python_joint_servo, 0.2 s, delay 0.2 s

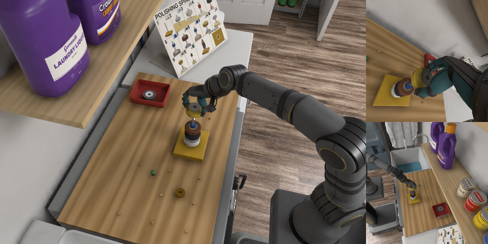R joints -32 16 -70 101 30 39 -23, 483 -221 219, 0 0 -100, 89 -46 0, 49, tips 13 9 105, 20 71 105, 5 70 105. Torso joints 539. Base. Camera 391 407 902, 13 -63 -76, -97 -23 3
arm.servo_j([-0.551, 0.280, -1.223, 1.756, 0.518, 0.680, -0.395])
arm.gripper.move(0.049)
arm.move_thumb(0.013, 0.009, 0.105)
arm.move_index(0.020, 0.071, 0.105)
arm.move_middle(0.005, 0.070, 0.105)
torso.move(0.539)
base.move(0.000, 0.000, 0.000)

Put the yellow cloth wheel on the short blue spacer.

arm.servo_j([-0.507, 0.298, -1.190, 1.756, 0.551, 0.677, -0.421])
arm.gripper.move(0.035)
arm.move_thumb(0.013, 0.024, 0.103)
arm.move_index(0.019, 0.064, 0.105)
arm.move_middle(0.005, 0.062, 0.103)
